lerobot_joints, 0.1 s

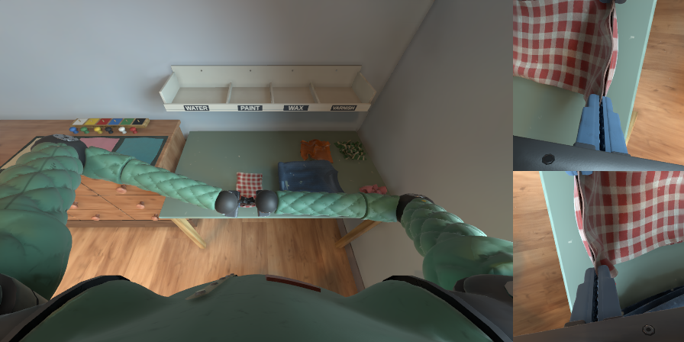R joints 42 37 -88 124 19 -82 -8, 521 -16 857, 40 10 -91, 91 9 41, 2. L joints 70 40 -120 127 22 -68 13, 519 94 856, 41 -10 -91, -90 9 -42, 2. Torso joints 868. Base. Head 0 52. Camera 137 1 1620, 61 0 -79, 0 -100 0
{"right_j1.pos": 42.2, "right_j2.pos": 36.5, "right_j3.pos": -87.7, "right_j4.pos": 124.2, "right_j5.pos": 19.5, "right_j6.pos": -82.4, "right_j7.pos": -7.9, "right_grip.pos": 2, "left_j1.pos": 70.5, "left_j2.pos": 40.3, "left_j3.pos": -120.2, "left_j4.pos": 127.3, "left_j5.pos": 22.2, "left_j6.pos": -68.5, "left_j7.pos": 13.0, "left_grip.pos": 2, "t1.pos": 868.5, "forward.pos": 0.0, "left.pos": 0.0, "turn_left.pos": 0.0, "pan.pos": 0.0, "tilt.pos": 51.9}

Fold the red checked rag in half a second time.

{"right_j1.pos": 44.6, "right_j2.pos": 36.1, "right_j3.pos": -85.1, "right_j4.pos": 122.8, "right_j5.pos": 29.7, "right_j6.pos": -83.1, "right_j7.pos": -10.6, "right_grip.pos": 2, "left_j1.pos": 74.6, "left_j2.pos": 40.5, "left_j3.pos": -119.3, "left_j4.pos": 125.8, "left_j5.pos": 34.4, "left_j6.pos": -64.4, "left_j7.pos": 8.0, "left_grip.pos": 2, "t1.pos": 868.4, "forward.pos": -0.1, "left.pos": 0.0, "turn_left.pos": 0.0, "pan.pos": 0.0, "tilt.pos": 51.9}
